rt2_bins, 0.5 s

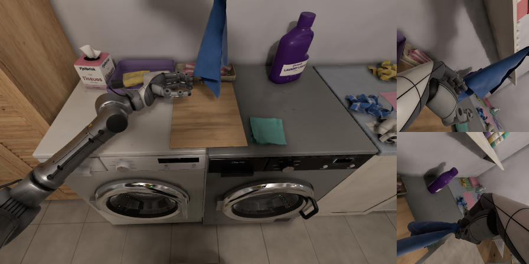R 666 -59 444, -26 -14 -96, 45 -89 1, 0, tips 17 45 135, 26 55 136, 7 52 134, -11 51 131. L 626 35 195, -11 -99 -1, -99 11 -1, 41, tips 14 -22 134, 25 -79 135, 7 -80 135, -11 -80 131. Base. Head 0 49. Camera 134 2 548, 66 0 -76, 0 -100 0

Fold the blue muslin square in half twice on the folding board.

0 127 128 136 128 130 128 255 128 128 128 128 128 128 128 128 128 128 128 128 123 98 125 92 132 154 163 128 128 128 128 130 128 128 130 128 128 130 128 128 128 128 128 128
